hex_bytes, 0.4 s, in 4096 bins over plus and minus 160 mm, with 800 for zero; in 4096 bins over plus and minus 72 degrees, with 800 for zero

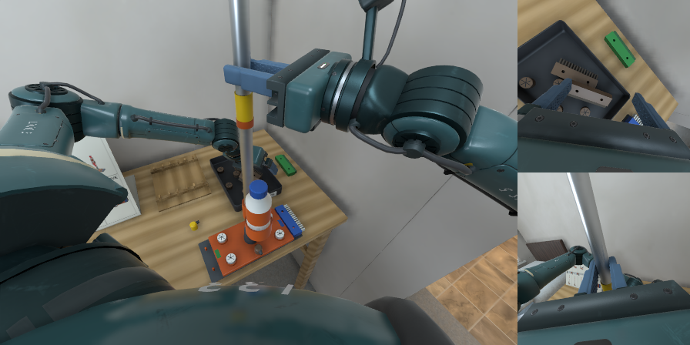R -23 108 287, -83 3 56, 56 0 83, 21. L -4 473 488, 35 85 39, 87 -14 -47, 110. Base. Head 32 46. Camera 566, 0 72 70, 100 0 0

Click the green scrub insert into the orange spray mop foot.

800800800800800800FFF91792480B83C77C489000800800800800800
